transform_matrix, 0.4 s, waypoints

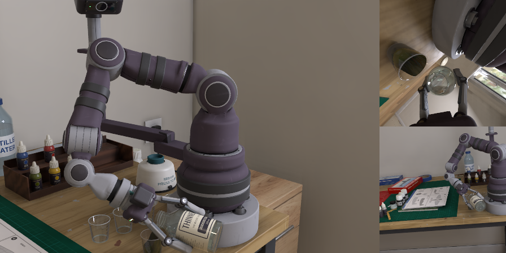R 121 49 58, -62 59 -52, -74 -22 64, 48. Camera 554 437 379, -72 -64 -26, -67 74 1
matrix: -0.264 -0.741 -0.618 0.121 -0.775 -0.219 0.593 0.049 -0.575 0.635 -0.516 0.058; gripper: 0.048

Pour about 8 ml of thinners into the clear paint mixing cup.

matrix: -0.277 -0.727 -0.628 0.121 -0.741 -0.255 0.621 0.049 -0.612 0.638 -0.468 0.060; gripper: 0.036
